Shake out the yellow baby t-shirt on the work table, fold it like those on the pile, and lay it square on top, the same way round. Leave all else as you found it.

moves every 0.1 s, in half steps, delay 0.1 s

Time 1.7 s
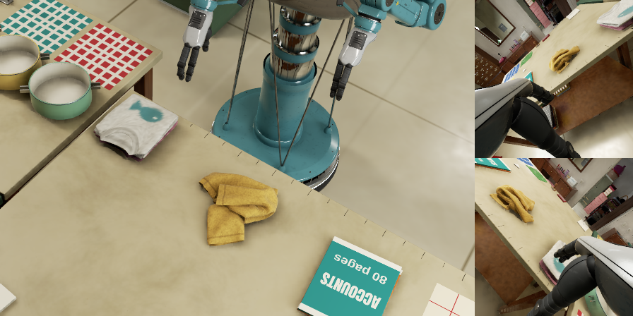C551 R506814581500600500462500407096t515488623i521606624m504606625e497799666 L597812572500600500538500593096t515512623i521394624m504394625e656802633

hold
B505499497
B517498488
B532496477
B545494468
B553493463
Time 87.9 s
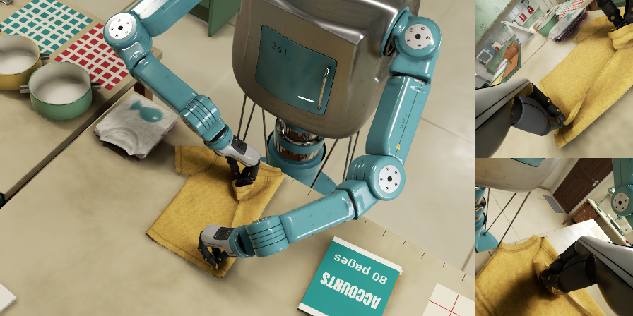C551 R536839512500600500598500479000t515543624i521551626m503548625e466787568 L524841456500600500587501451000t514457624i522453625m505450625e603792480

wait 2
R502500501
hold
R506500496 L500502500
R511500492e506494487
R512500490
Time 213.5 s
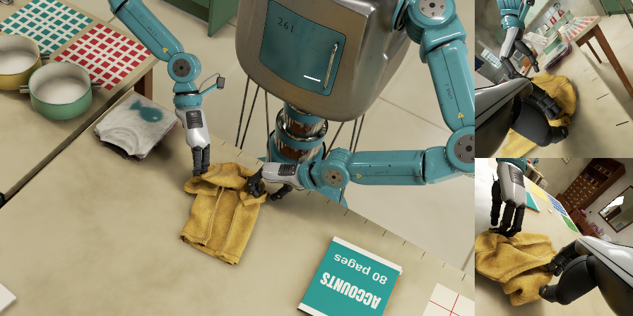C551 R511827511503599486522486403029t515525624i522569625m504569625e454752585 L552842503481598506595520475025t515473624i521433626m504432626e644763476

L500506500
Li500500499
hold
Lt500498501i500504500m500504500
L498502499t500496500m500506499
Lt500495500i500504500m500506499
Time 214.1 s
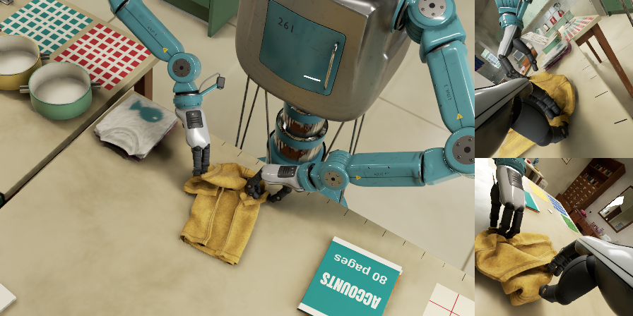C551 R511827511503599486522486403029t515525624i521569625m504569625e454752585 L552843503480598505595521475023t515473625i521435625m504434626e644765476

L497504501t500495500i500506500m500505500
L497502501t500496500m500504500
L497502501t500496500i500505500m500505500
Lt500495500i500506500m500505500
Ri501500500 Li500506500m500505500
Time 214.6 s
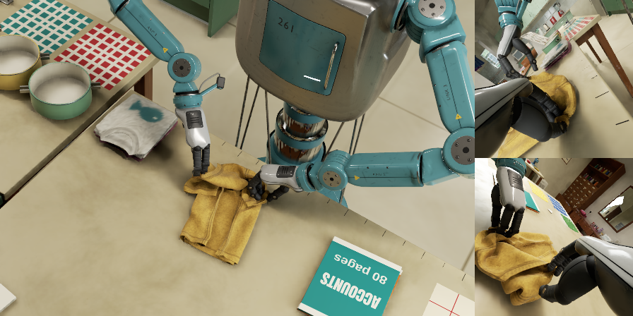C551 R511827511503599486522486403029t515525624i521569625m504569625e454752585 L551843503480598505595521475010t515467624i521441626m504441625e643765476

L497500501t500495500i500506500m500505500
Lt500495500i500507499m500505500
Lt500494500i500507498m500505500
Ri499500500 Lt500493500m500505500
Li500504499m500501500
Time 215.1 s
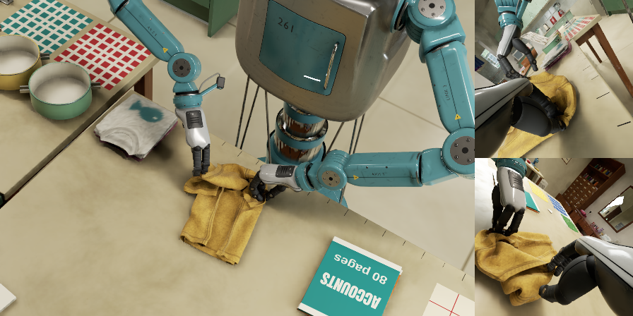C551 R511827511503599486522486403029t515525624i522569625m504569625e454752585 L551843503480598505595521475000t515462626i521448626m504449626e643765476

Lt501491497i499507498m500502499
Lt501487495i499511496m500504498
Lt501486495
hold
hold
R503498504 L506490501t502482494i498511496m501504498
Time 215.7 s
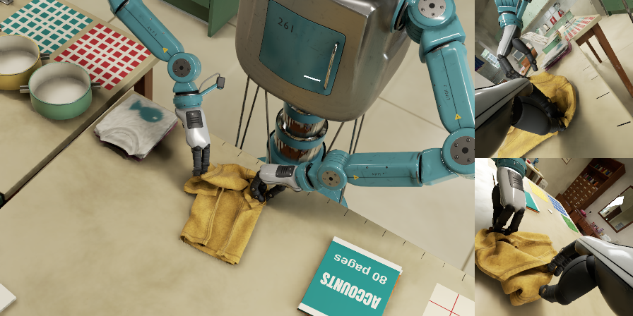C551 R511827511503599486522486403029t515525624i521569625m504569625e454752585 L551843503480598505595521475000t515462626i522450626m504451625e643765476

R506496510500498500500 L513476502t503472488i497517492m501507496
R512496517500494500500 L517466502t505463482i496523488m501510494
R516498521500492500500e497494505 L520464501i496524488
R519500525498492499500e497496507 L522466500
R518500527498490499500e497500512 L526470497
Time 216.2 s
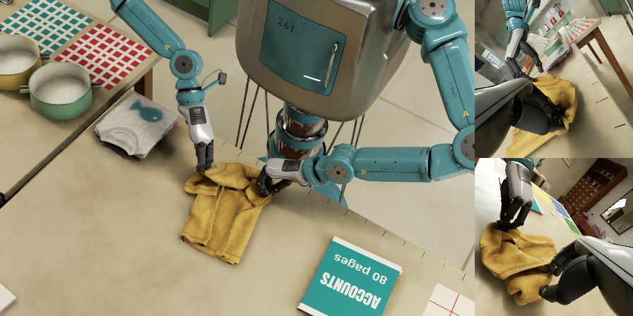C551 R513827514504599486525486404029t515525624i521569625m504569625e454752586 L554837503480598505595521475000t515461625i522450626m505452625e647761476

R520500532498488499500 L532476498
R524500534498488499500 L537480498
R526502537498488499500 L539482497
R529504536498488499500 L540484495
R524504529496490498500 L536488495
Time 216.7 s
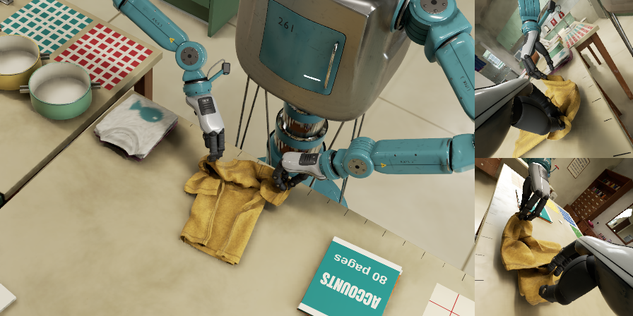C551 R519827522506599485535484408029t515525624i521569625m504569625e453753590 L563831503480598505595521475000t515461625i522451625m505452625e656753477

R517504519498494499500 L526494497
R509500509 L512498497
R504500502500498500500 L504500500500500500500
hold
hold
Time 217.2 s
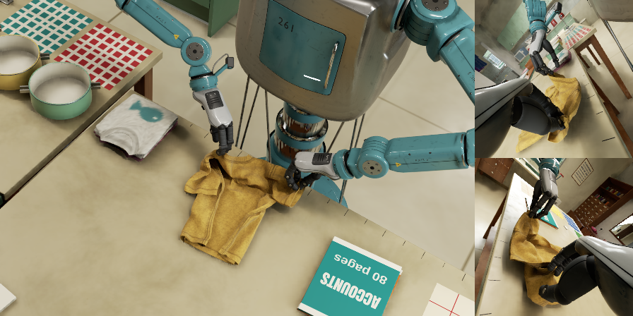C551 R523827527507598484539482410029t515525624i521569625m504569625e453755592 L569829502480598505595521475000t515461625i522451625m505452625e660749479

hold
hold
hold
hold
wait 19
R504500511500496500500 L507500499
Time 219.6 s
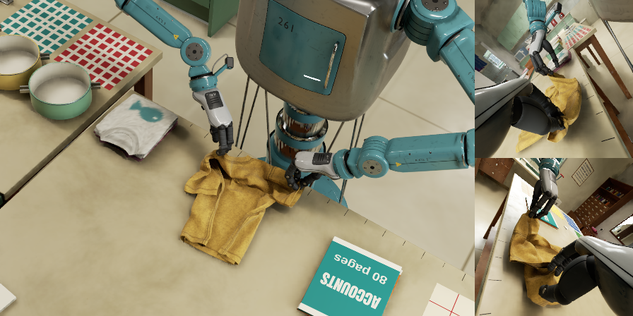C551 R523827527507598484540482410029t515525624i521569625m504569625e453755592 L569829502480598505595521476000t515461625i522451625m505452625e660749479

R509502522500490500500 L514502498501500503500
R516506532500484500500 L522504500
R517510539501480498500 L528508498501500503500
R517512539501480498500e496494509 L529510496501500503500
R515516538500480500500 L528514493501500503500
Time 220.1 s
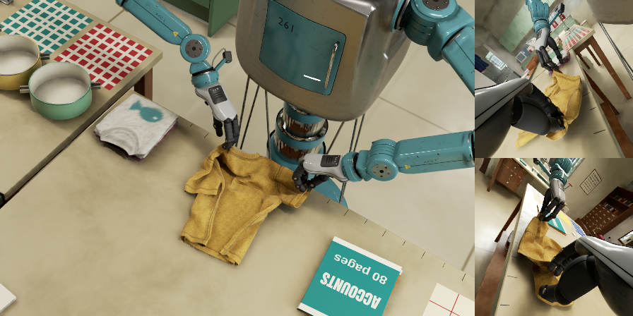C551 R526829534510598485550482415029t515525624i521569625m504569625e452755595 L574830502478597506594523476000t515461625i522451625m505452625e663747480

R514520536500478500500 L527516495501500503500
R511524532500476500500 L527516495500500504500
R511530528500476500500 L528520493500500504500
R511534523500476500500 L528524493503500504500
R509530518502480501500 L521522494
